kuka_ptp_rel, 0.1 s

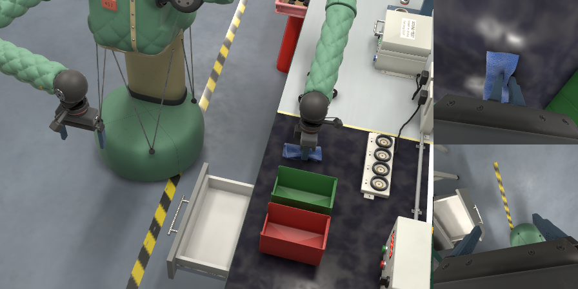R joints 100 10 -86 80 98 -97 70, 810 156 929, 0 0 -100, 0 -100 0, 110. L joints 16 110 -34 104 105 -68 100, 542 777 768, 3 0 -100, 99 13 3, 14. Torso joints 430. Camera 1787 811 2172, -64 -17 -75, -27 96 1

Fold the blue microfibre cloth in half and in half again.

L: PTP_REL {A1 0.21, A2 0.16, A3 -0.28, A4 0.06, A5 -0.01, A6 0.37, A7 -0.09}
L: GRIP(10.9)
